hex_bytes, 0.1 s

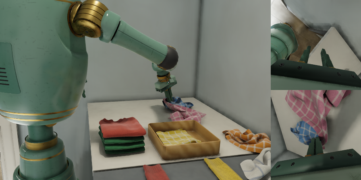R 189 361 1278, 29 94 19, -79 35 -51, 2. L -294 349 1264, 17 95 27, 74 -30 60, 36. Base. Camera 1222, 0 24 97, 100 -1 0

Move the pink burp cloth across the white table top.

7CC85F85A7D580F817FFF800800800800800800ACE800800800
